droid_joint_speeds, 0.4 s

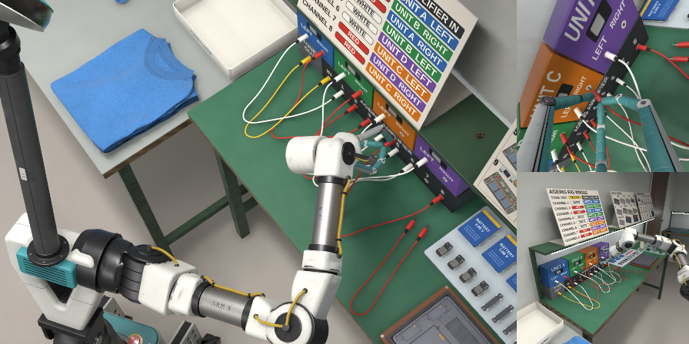R joints 58 107 -19 106 -103 72 45, 592 -613 120, 59 -41 -70, -57 40 -72, 11, tips 0 -25 200, 5 0 196, -6 -1 197. Torso joints 120. Base. Camera -341 -786 1829, 41 22 -89, 33 -94 -9

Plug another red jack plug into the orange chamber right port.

[-0.12, -0.11, 0.19, -0.26, 0.21, 0.14, -0.38, 0.92, 0.000, 0.000, 0.000, 0.000, 0.000, 0.000, 0.000, 0.000, 0.000, 0.000, 0.000, 0.000, 0.000]
